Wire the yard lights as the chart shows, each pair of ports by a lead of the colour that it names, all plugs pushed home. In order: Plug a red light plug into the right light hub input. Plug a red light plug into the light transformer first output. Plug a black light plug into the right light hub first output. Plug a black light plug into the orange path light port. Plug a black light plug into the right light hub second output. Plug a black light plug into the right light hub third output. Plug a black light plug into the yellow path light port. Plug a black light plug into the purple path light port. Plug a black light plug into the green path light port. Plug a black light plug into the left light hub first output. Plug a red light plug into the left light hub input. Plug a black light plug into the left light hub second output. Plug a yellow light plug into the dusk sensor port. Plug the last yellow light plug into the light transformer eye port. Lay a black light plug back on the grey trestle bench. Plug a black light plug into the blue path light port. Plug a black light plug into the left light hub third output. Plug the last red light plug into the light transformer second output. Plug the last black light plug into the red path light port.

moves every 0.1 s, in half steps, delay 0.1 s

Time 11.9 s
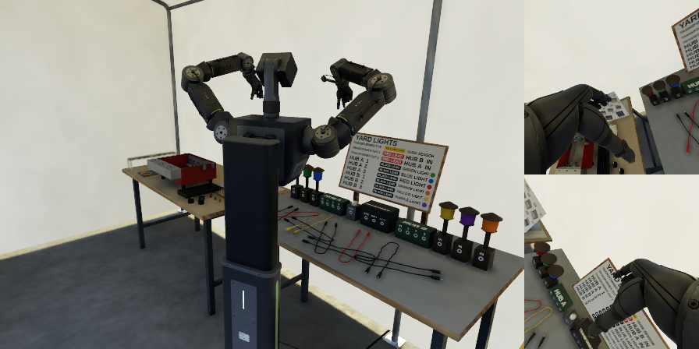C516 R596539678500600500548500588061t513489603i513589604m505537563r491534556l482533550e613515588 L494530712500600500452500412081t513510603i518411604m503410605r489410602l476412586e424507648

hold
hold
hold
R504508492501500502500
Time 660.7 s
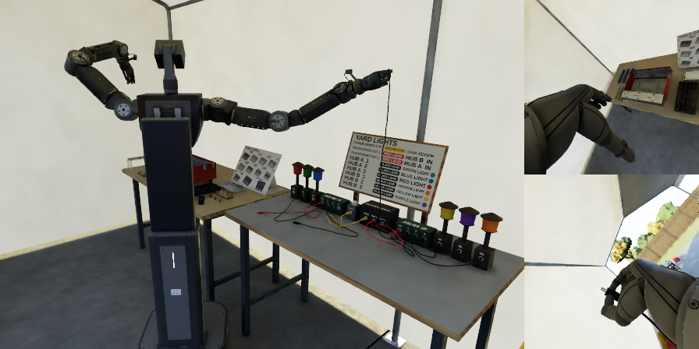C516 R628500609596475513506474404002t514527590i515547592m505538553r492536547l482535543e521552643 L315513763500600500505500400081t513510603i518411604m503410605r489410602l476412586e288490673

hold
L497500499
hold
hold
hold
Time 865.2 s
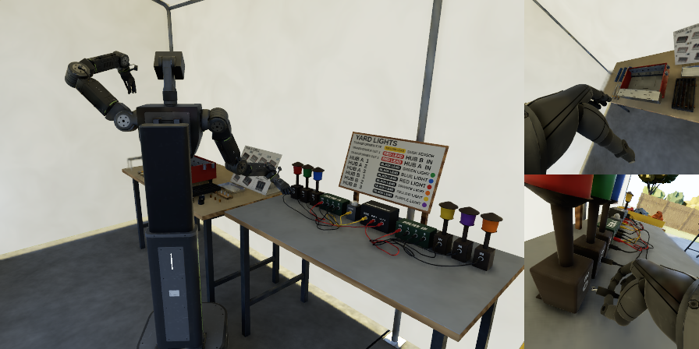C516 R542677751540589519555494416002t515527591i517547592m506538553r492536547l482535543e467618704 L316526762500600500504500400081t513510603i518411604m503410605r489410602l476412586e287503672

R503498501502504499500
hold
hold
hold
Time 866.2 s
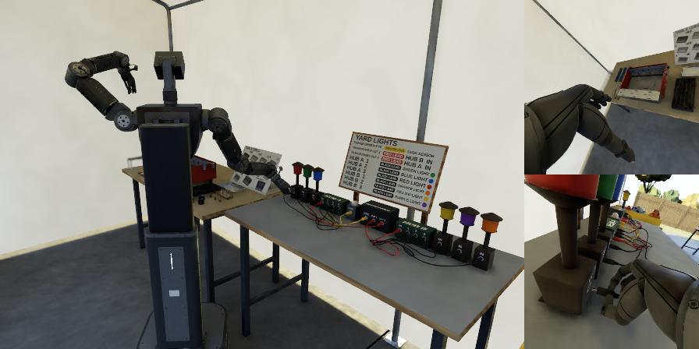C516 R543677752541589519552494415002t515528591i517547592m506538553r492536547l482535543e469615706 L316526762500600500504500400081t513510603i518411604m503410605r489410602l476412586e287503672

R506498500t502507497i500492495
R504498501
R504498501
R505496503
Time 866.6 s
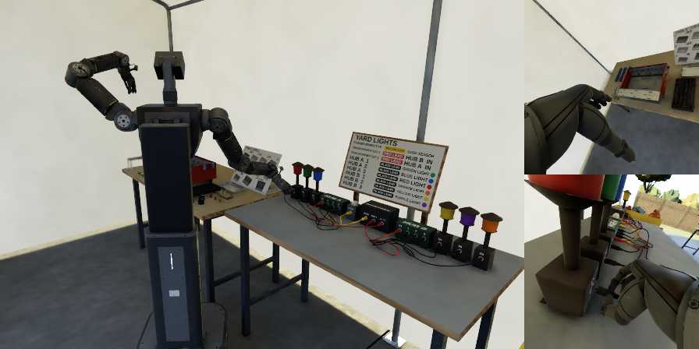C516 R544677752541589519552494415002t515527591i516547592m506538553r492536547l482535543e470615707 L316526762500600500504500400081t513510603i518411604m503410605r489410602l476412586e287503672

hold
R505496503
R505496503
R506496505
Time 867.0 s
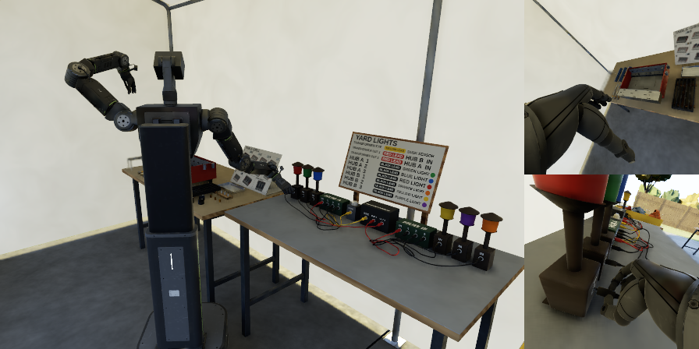C516 R544676753541589519552494415003t515527590i516547592m506538553r492536547l482535543e471614708 L316526762500600500504500400081t513510603i518411604m503410605r489410602l476412586e287503672

R508498504
R508498506
R501500497t501507497i501492496
hold
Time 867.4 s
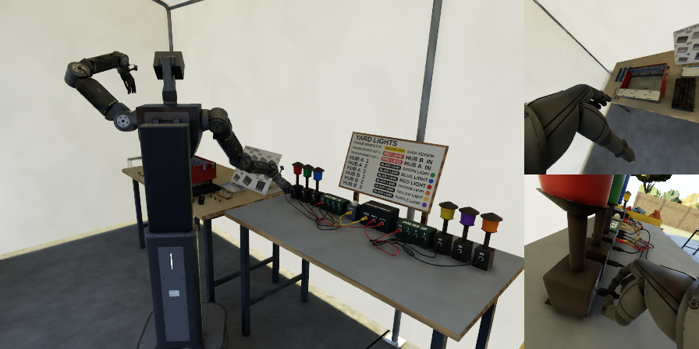C516 R545676753541589519552494415002t514527590i516547592m506538553r492536547l482535543e472613709 L316526762500600500504500400081t513510603i518411604m503410605r489410602l476412586e287503672

hold
hold
hold
hold
Ri500493496
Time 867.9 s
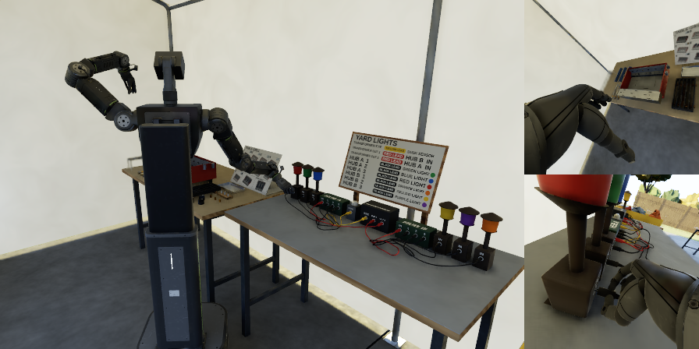C516 R545676753541589519552494415002t514527590i517547592m506538553r492536547l482535543e471613708 L316526762500600500504500400081t513510603i518411604m503410605r489410602l476412586e287503672

Rt501503499i500497498
Rt500499500i501500500
Ri500501500
Rt500498500i500502500
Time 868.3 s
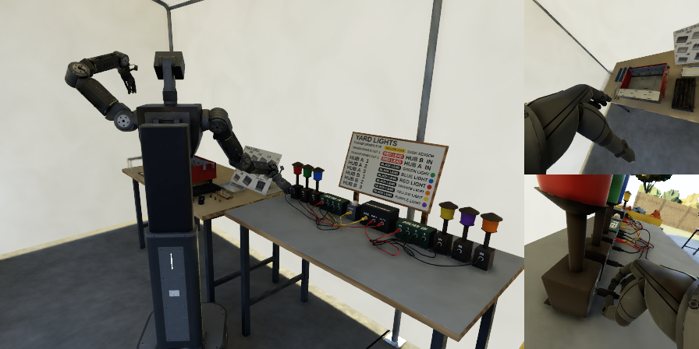C516 R545676753541589519552494415004t514526590i517548592m506538553r492536547l482535543e471613708 L316526762500600500504500400081t513510603i518411604m503410605r489410602l476412586e287503672

Rt500498500i500503500
Rt500495501i500504500
Rt500494500i499508499m500499504r500499503l500500502
Rt500497500i498507499m500500505l500499503
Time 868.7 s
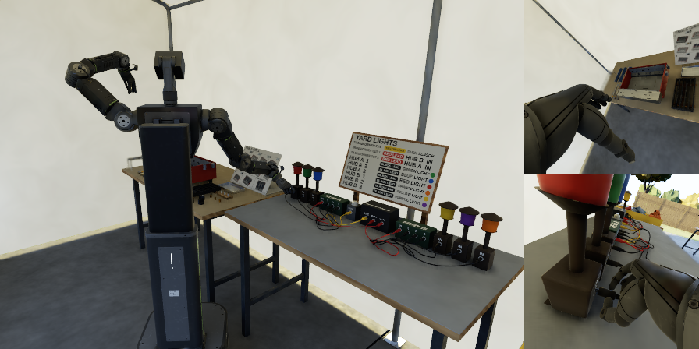C516 R545676753541589519552494415009t514523591i517552592m506538553r492536547l482535543e471613708 L316526762500600500504500400081t513510603i518411604m503410605r489410602l476412586e287503672

Rm500500505r500498506l500498505
Rm499500505r500500504l500499502
Rt500501500l500500501
Rm500499503r500500502l500500501
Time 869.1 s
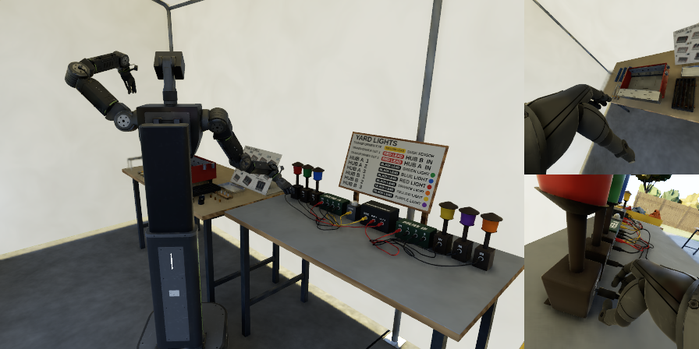C516 R545676753541589519552494415014t514521591i515558592m505537561r492535553l482533547e471613708 L316526762500600500504500400081t513510603i518411604m503410605r489410602l476412586e287503672

R496500495
R491500492
R486502490r500499502l501500503
R483502486
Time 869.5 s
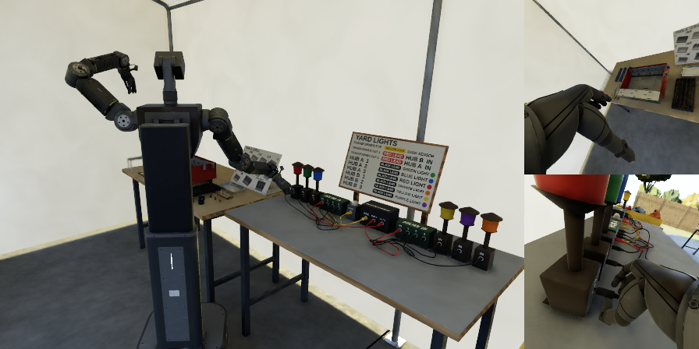C516 R544677752541589519552494415013t514521591i515558592m505536562r492535554l482533548e470614708 L316526762500600500504500400081t513510603i518411604m503410605r489410602l476412586e287503672

R486502488
R489502491
R494502494
hold
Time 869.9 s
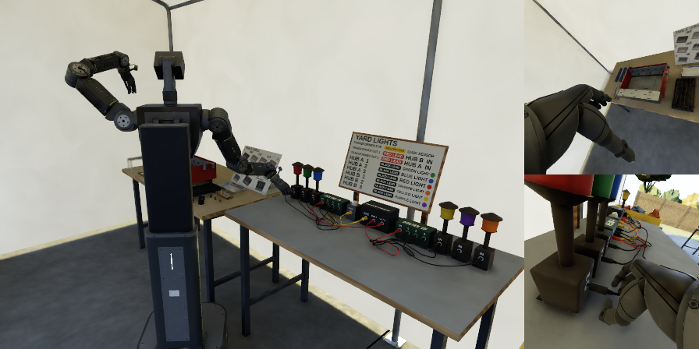C516 R541677751541589519552494415013t514521591i515558592m505536562r492534556l482533550e468616705 L316526762500600500504500400081t513510603i518411604m503410605r489410602l476412586e287503672

hold
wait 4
R501498496
hold
hold
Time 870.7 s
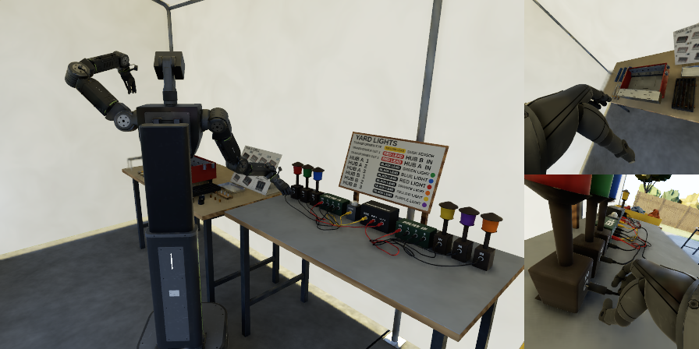C516 R541677751541589519552494415013t514521591i515558592m505536562r492534556l482533550e467617705 L316526762500600500504500400081t513510603i518411604m503410605r489410602l476412586e287503672

R499498498
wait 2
R502498499t501504500i500496500
R503498501t501505500i500495500
Ri500495500
R502498499i500495500
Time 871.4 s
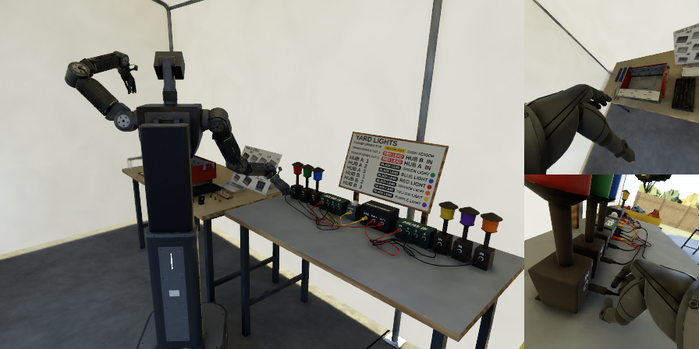C516 R542677751541589519552494415009t514524591i515555592m505536562r492534556l482533550e467617705 L316526762500600500504500400081t513510603i518411604m503410605r489410602l476412586e287503672

Ri501495500
Rt500501500i501495500
Rt500502500i501495500
Rt500503500i500495500
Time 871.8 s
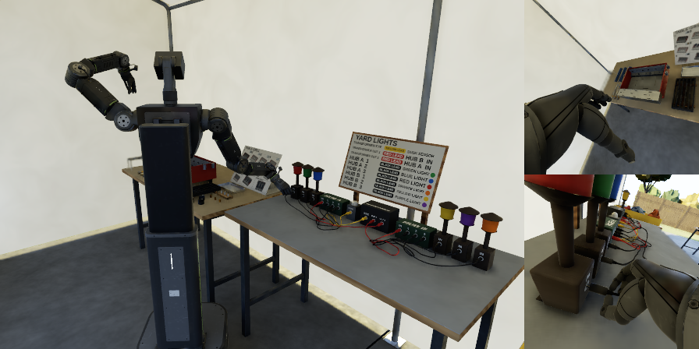C516 R542677751541589519552494415003t515527591i516549592m506536562r492534556l482533550e468617705 L316526762500600500504500400081t513510603i518411604m503410605r489410602l476412586e287503672

Rt500504500i500495500
Rt500501499i500499499
Rt501504497i501496497m500500499r500500498l500500499
Rt501508495i502493494m500500497l500500498
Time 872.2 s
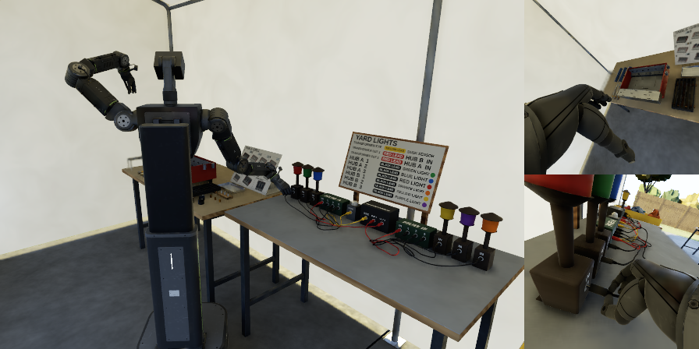C516 R542677751541589519552494415000t514528591i515546593m506536562r492534556l482533550e468617705 L316526762500600500504500400081t513510603i518411604m503410605r489410602l476412586e287503672

R503498501r500500497
R505498503t501506498i501494497m500500497l501500498
R508498504i500493497m500500497r500500498l501500498
R508498506t501507497i500492496r500500498
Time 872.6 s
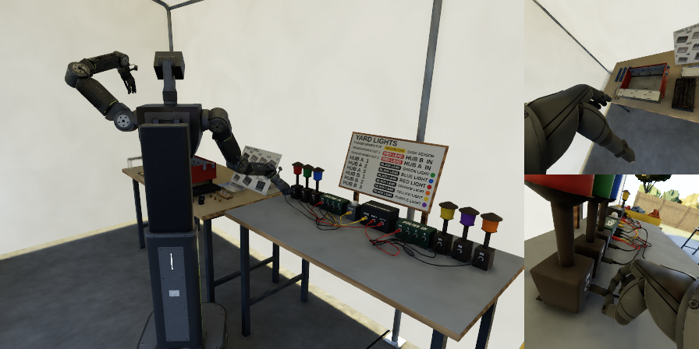C516 R542677751541589519552494415000t514529590i517545591m506536559r492534553l482533548e468616706 L316526762500600500504500400081t513510603i518411604m503410605r489410602l476412586e287503672

R511500507t502509496i501491495m500500497r500500498l500500498
R511498507r500500498l500500498
R513498508m500500498r500500498
R516496510m500500498r500500498l500500498
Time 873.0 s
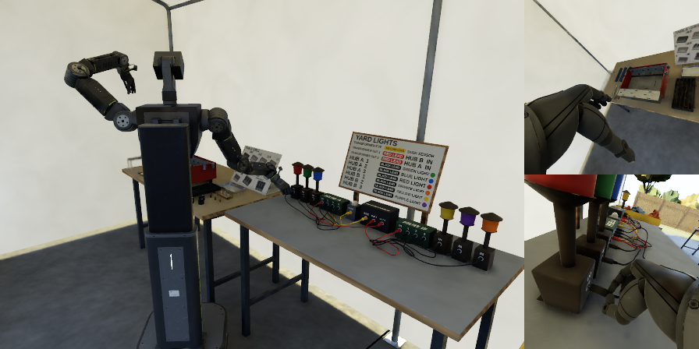C516 R542677751541589519552494415000t514530590i516545592m506536555r492533550l483533546e469615707 L315526762500600500504500400081t513510603i518411604m503410605r489410602l476412586e287503672

R516498510
R516498510
R516498512m500501499r500501499l500501499
R519498513
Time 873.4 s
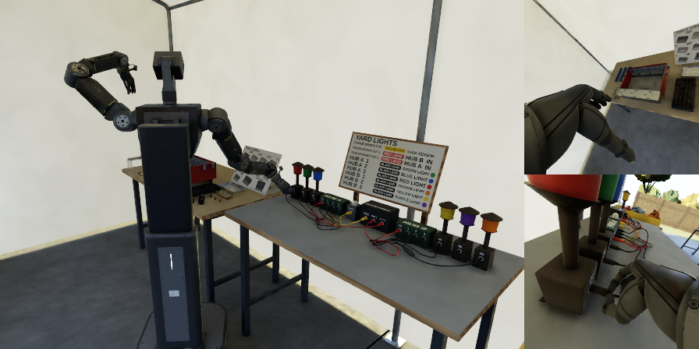C516 R543676752541589518552494415000t514530590i517546592m506537553r492533549l482533544e471614708 L315526761500600500504500400081t513510603i518411604m503410605r489410602l476412586e288503672

R505504503500500500500
R504504501
Rr499501499l500501499
hold
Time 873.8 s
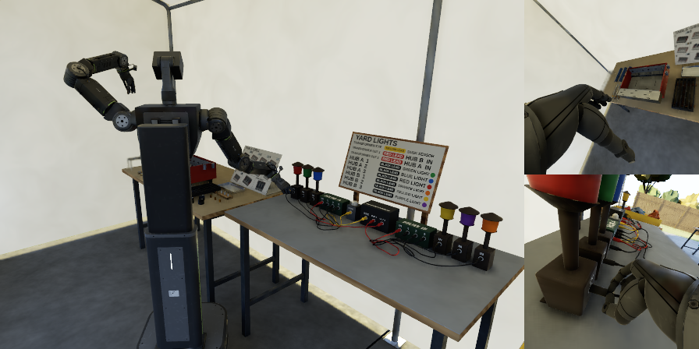C516 R543676752541589518552494415000t514530590i517546592m506537553r492534548l482534543e470614708 L315526762500600500504500400081t513510603i518411604m503410605r489410602l476412586e288502672

hold
hold
R505500503
R502500499
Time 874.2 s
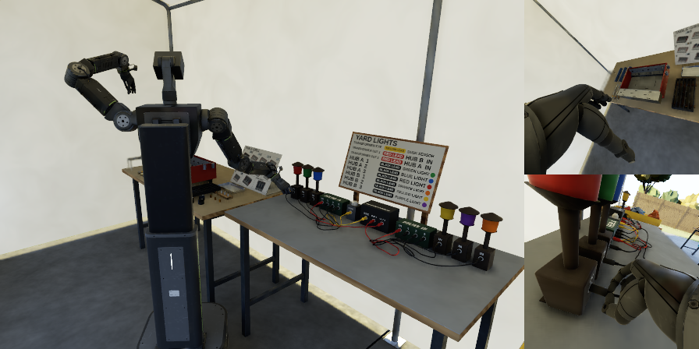C516 R543677752541589518552494415000t514530590i517546592m506538553r491535547l482535543e470615707 L315526762500600500504500400081t513510603i518411604m503410605r489410602l476412586e288503672

R497500497
R496502495
R494502494
hold
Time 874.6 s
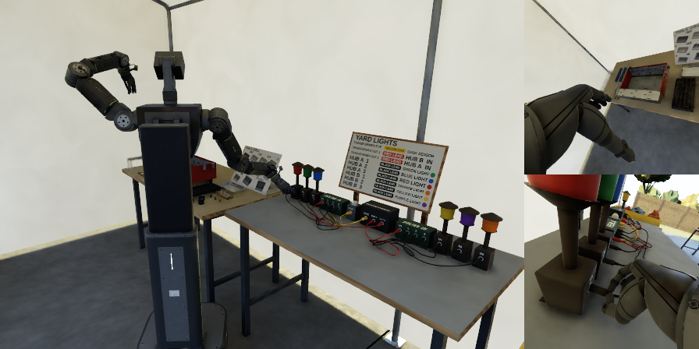C516 R543677752541589518552494415000t515530590i517545592m506538553r491535547l482535543e469616706 L316526762500600500504500400081t513510603i518411604m503410605r489410602l476412586e288503672

hold
hold
hold
hold
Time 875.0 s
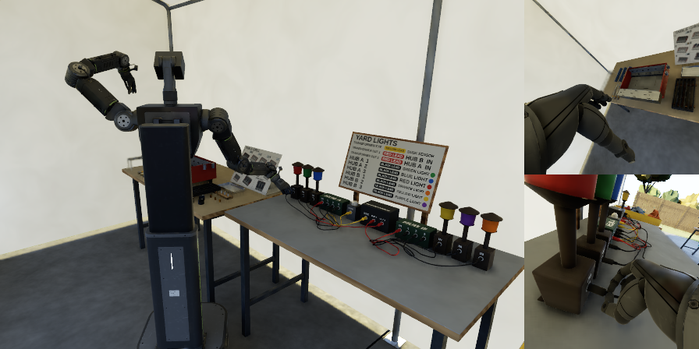C516 R542677751541589518552494415000t515531590i517545592m506538553r491535547l482535543e468616706 L316526762500600500504500400081t513510603i518411604m503410605r489410602l476412586e287503672

Rt500506497i501492495r500501500
Rt500502499i500497498
Rt500499500i500501500r500499500
Rt500499500r500499500
Rt500498500i500503500
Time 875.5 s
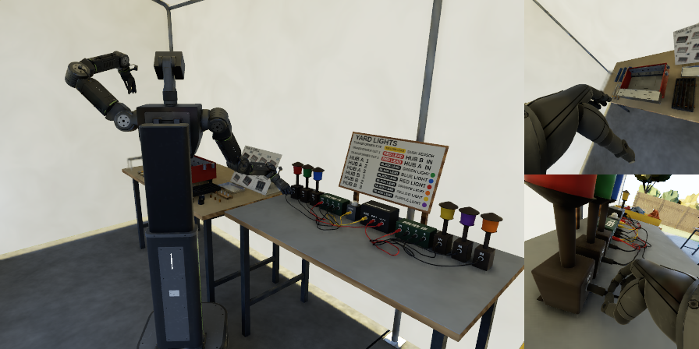C516 R542677751541589518552494415000t515530590i517545592m506538553r491535547l482535543e468616706 L316526762500600500504500400081t513510603i518411604m503410605r489410602l476412586e287503672

Rt500497500i500503500
Rt500494501i500507500m500500501r500500501l500500501
Rt499489501i499512500m500499505r500500503l500499501
Rt499492500i498510499m500500505r500499503l500499503
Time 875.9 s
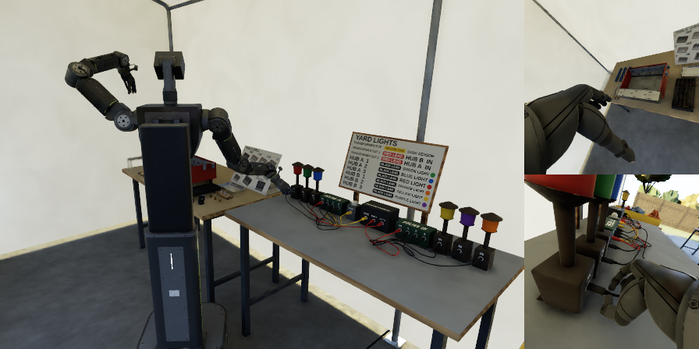C516 R542677751541589518552494415006t515526590i516551592m506537553r492535548l482535543e468616706 L316526762500600500504500400081t513510603i518411604m503410605r489410602l476412586e287503672

Rt499496500m500500505r500499506l501498505
Rm500500505
Rl500500503
R499496498r500500502l500500501
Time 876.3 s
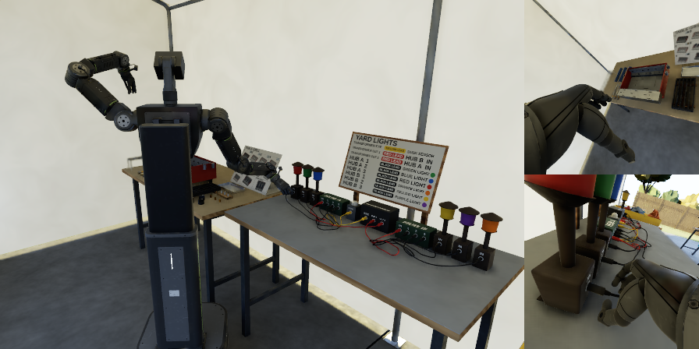C516 R542677751541589518552494415015t514520591i515559591m506537560r492534554l482533548e468616706 L316526762500600500504500400081t513510603i518411604m503410605r489410602l476412586e287503672

R499484496m500500501l500500502
R494472494
R488460489e465516490
R483456486e456516493
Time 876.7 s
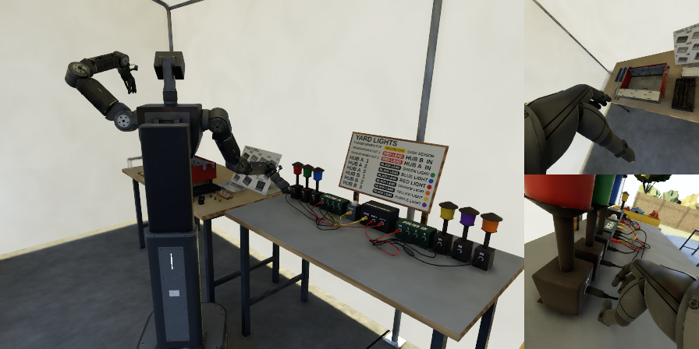C516 R541673751541589519552494415015t514520591i515559591m506537562r492533555l482533550e465618705 L316526762500600500504500400081t513510603i518411604m503410605r489410602l476412586e287503672

R485466486500500500500e463510497
hold
hold
hold
